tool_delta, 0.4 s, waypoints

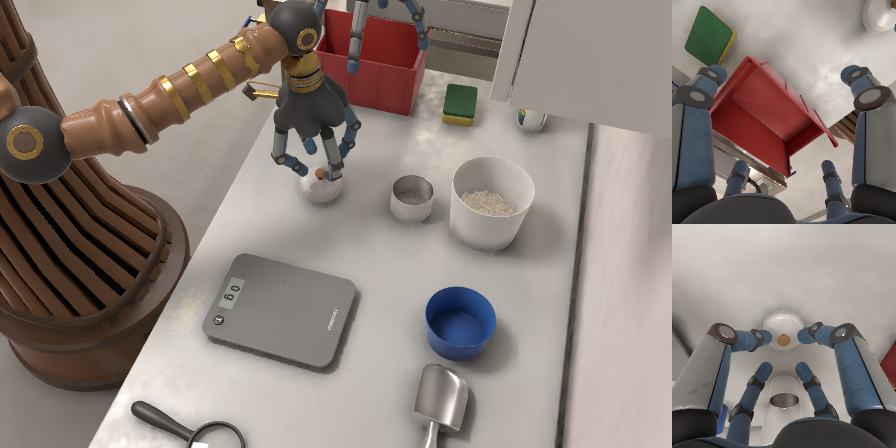R -23 890 867, 13 99 -1, 88 -11 46, 57, tips 0 -37 178, 40 0 179, 0 40 179, -39 0 179. L 69 796 1126, 0 100 0, -29 0 -96, 195, tips 0 110 179, 110 0 179, 0 -110 179, -110 0 179. Camera 1866, 0 78 63, 100 -1 0

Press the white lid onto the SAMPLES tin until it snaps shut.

R502497530500500500478t500511500i488500500m500488500r512500500 L500500500
